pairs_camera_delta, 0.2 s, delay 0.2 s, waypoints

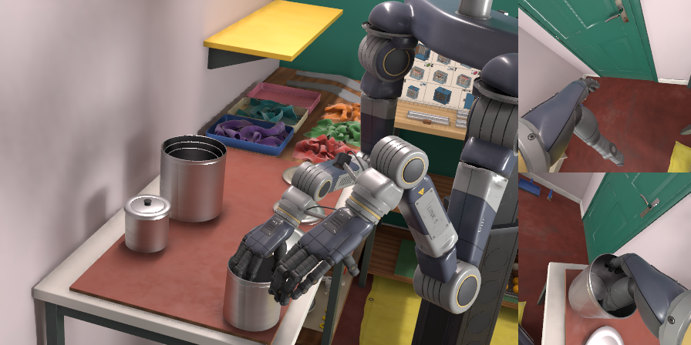R 6 230 1434, -14 91 38, -76 14 -64, 83, tips 11 4 126, 21 104 125, 5 101 126, -12 103 122, -25 100 104. L 90 180 1083, -9 90 42, 86 -14 49, 96, tips 15 29 113, 21 -123 113, 4 -123 114, -13 -124 111, -29 -119 91. Base. Camera 910, 9 -90 -42

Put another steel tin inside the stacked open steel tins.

R: position x=+0 y=-4 z=-1 rotation rx=+0.2 ry=+0.2 rz=-0.3 grip=+13 thumb thumb_x=+11 thumb_y=-45 thumb_z=-19 index index_x=+1 index_y=+12 index_z=-6 middle middle_x=-2 middle_y=+29 middle_z=-12 ring ring_x=-2 ring_y=+17 ring_z=-6 little little_x=-6 little_y=+14 little_z=-9 | L: position x=+0 y=+0 z=+0 thumb thumb_x=-1 thumb_y=+0 thumb_z=+0 index index_x=+0 index_y=+0 index_z=+0 middle middle_x=+0 middle_y=+0 middle_z=+0 ring ring_x=+0 ring_y=+0 ring_z=+0 little little_x=+0 little_y=+0 little_z=-1 | base forward=+0 left=+0 turn_left=+0.0
